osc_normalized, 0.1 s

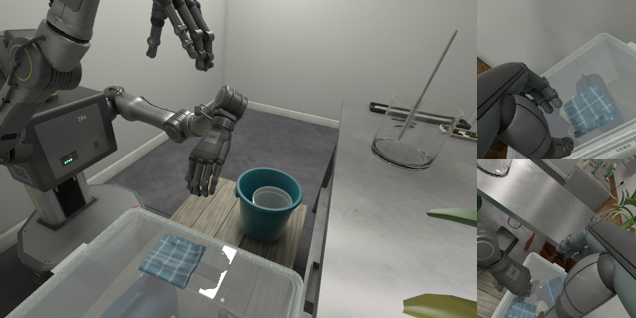R 703 -94 842, 0 0 -100, 100 0 0, 114, tips 18 -13 147, 25 124 148, 5 125 149, -15 125 145, -33 123 122. L 749 -83 507, 0 -14 -99, -3 99 -14, 50, tips 18 -22 148, 25 -89 149, 5 -90 149, -15 -90 145, -33 -93 130. Camera 1016 -545 950, -28 79 -55, 92 38 8

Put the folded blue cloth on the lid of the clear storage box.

done
